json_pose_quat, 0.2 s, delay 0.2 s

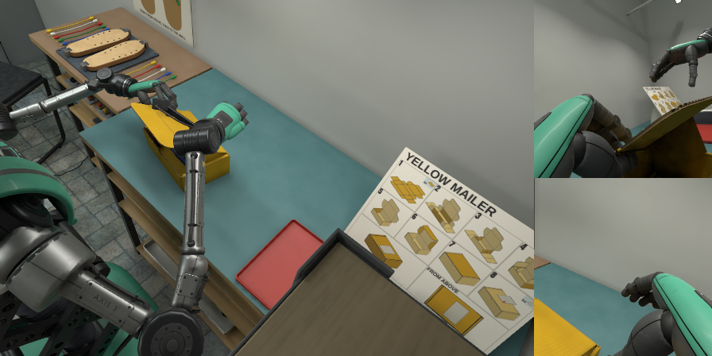R 495 -173 249, 27 44 -86, 94 9 34, 88, tips 15 -5 125, 21 98 126, 4 99 125, -12 100 122, -28 99 105. L 502 52 147, 2 -86 -50, -57 40 -72, 5, tips 16 -29 124, 22 -48 125, 1 -50 126, -12 -50 120, -27 -49 109. Base. Camera 73 -651 826, 52 38 -76, 68 -73 10
{"right": {"position": [0.495, -0.173, 0.249], "rotation": [0.039, -0.621, -0.736, -0.266], "gripper": 0.088, "thumb": [0.015, -0.005, 0.125], "index": [0.021, 0.098, 0.126], "middle": [0.004, 0.099, 0.125], "ring": [-0.012, 0.100, 0.122], "little": [-0.028, 0.099, 0.105]}, "left": {"position": [0.502, 0.052, 0.147], "rotation": [0.140, 0.266, -0.825, 0.479], "gripper": 0.005, "thumb": [0.016, -0.029, 0.124], "index": [0.022, -0.048, 0.125], "middle": [0.001, -0.050, 0.126], "ring": [-0.012, -0.050, 0.120], "little": [-0.027, -0.049, 0.109]}, "base": [0.000, 0.000, 0.000]}

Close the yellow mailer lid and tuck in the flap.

{"right": {"position": [0.485, -0.109, 0.244], "rotation": [0.018, -0.691, -0.685, -0.229], "gripper": 0.089, "index": [0.021, 0.099, 0.126], "ring": [-0.012, 0.099, 0.122]}, "left": {"position": [0.502, 0.052, 0.144], "rotation": [0.144, 0.268, -0.824, 0.477], "gripper": 0.000, "thumb": [0.020, -0.059, 0.112], "index": [0.020, -0.033, 0.118], "middle": [0.006, -0.037, 0.119], "ring": [-0.012, -0.051, 0.120], "little": [-0.027, -0.050, 0.109]}}
